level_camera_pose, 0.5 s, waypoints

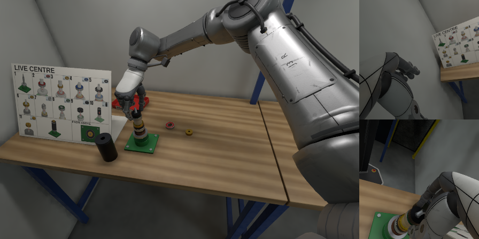R -154 390 476, 2 100 0, -52 1 -85, 25, tips 14 22 134, 17 79 135, 7 47 73, -11 45 64. L -628 56 117, 0 100 0, 34 0 -94, 104, tips 9 10 133, 25 -112 135, 7 -113 135, -11 -113 131. Base. Head -20 41. Camera 557, 0 66 75, 100 0 0
R462598369502600500448501415025t500500500i500500500m500500500r500500500 L343514279500600500534500406104t500500500i500500500m500500500r500500500 B500500500 E500500

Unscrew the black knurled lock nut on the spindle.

R461597369500600500400500504025t500499500m500500508r500498507
